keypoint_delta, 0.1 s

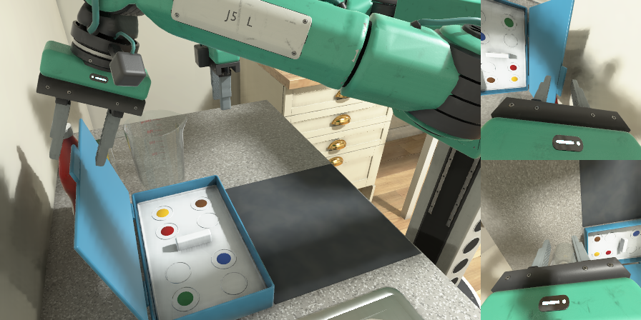R -45 307 673, 0 100 1, 35 1 -94, 44. L -205 236 366, -39 90 -17, -85 -43 -31, 41. Base. Camera 485, -1 57 82, 100 2 0

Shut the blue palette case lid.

R500500500 L496512498508505503489496497 B500500500
